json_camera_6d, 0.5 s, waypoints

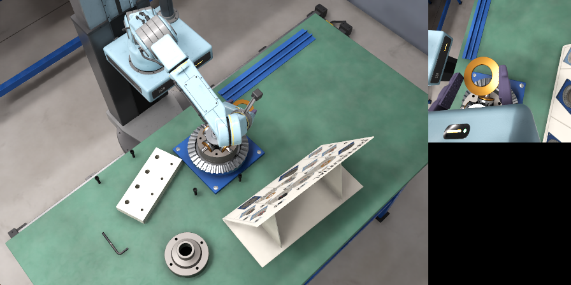R 116 -94 1513, 40 -32 86, 88 40 -27, 69. Base. Camera 1453, -4 -49 -87
{"arm": {"position": [0.116, -0.094, 1.513], "rotation": [0.258, -0.860, -0.439, 0.878, 0.399, -0.266], "gripper": 0.069}, "base": [0.000, 0.000, 0.000]}

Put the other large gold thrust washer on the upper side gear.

{"arm": {"position": [0.059, -0.054, 1.492], "rotation": [0.259, -0.860, -0.440, 0.878, 0.399, -0.265], "gripper": 0.062}, "base": [0.000, 0.001, 0.000]}
